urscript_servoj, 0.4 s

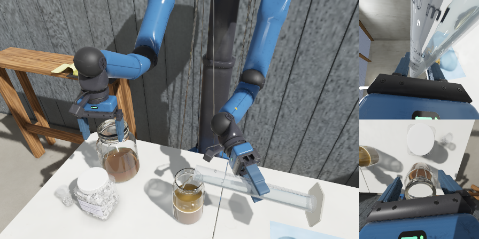R joints 0 44 74 1 -112 167, 680 -216 233, 11 2 -99, 22 -98 1, 94. L joints -12 19 78 -65 -53 151, 720 243 193, 78 57 -25, -28 -5 -96, 45. Torso joints 819. Camera 1124 156 710, -75 -23 -62, -29 96 0
servoj([0.0069, 0.7668, 1.2990, 0.0179, -1.9574, 2.9192]) # right
rq_move(0) # right
servoj([-0.2095, 0.3394, 1.3698, -1.1267, -0.9180, 2.6277]) # left
rq_move(132) # left
set_torso([0.819])

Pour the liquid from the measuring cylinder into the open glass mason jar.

servoj([0.0070, 0.7663, 1.3002, 0.0180, -1.9578, 2.9191]) # right
servoj([-0.2150, 0.3388, 1.3771, -1.1458, -0.9254, 2.6127]) # left
rq_move(159) # left
